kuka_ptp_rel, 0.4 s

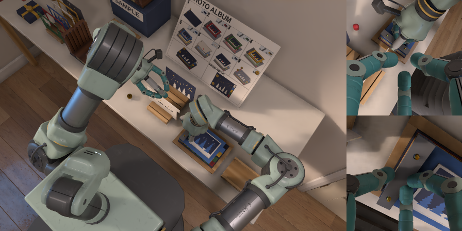R joints 91 17 -95 109 -121 94 -26, 432 17 849, 4 13 -99, 1 -99 -13, 13, tips 0 -22 146, 9 8 143, -8 8 143. L joints 146 -16 143 127 44 104 140, 408 139 1035, 17 -73 -67, -38 -67 63, 19, tips 0 18 147, 15 -9 147, -15 -9 147. Torso joints 278. Base. Camera 84 -161 1802, 33 26 -91, 65 -76 2

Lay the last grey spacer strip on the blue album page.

R: GRIP(16.7)
R: SET_thumb({thumb_x 0.0, thumb_y -14.0, thumb_z 4.2})
R: SET_index({index_x 4.2, index_y 7.0, index_z 2.1})
R: SET_middle({middle_x -5.8, middle_y 8.6, middle_z 3.8})
L: GRIP(19.7)
